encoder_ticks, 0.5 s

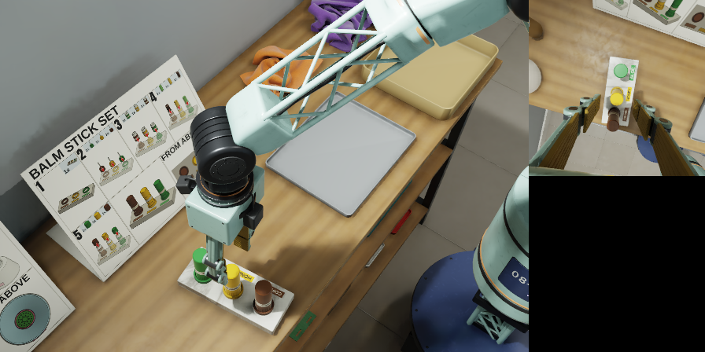R joints 39 31 97 0 52 42, 629 -492 169, 0 0 -100, -99 -15 0, 72. Torso joints 60. Camera 1027 -110 1194, -47 -35 -81, -61 79 1
2497,2402,3148,2048,2639,2525,72,60

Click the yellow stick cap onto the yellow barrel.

2497,2378,3113,2048,2701,2524,90,60
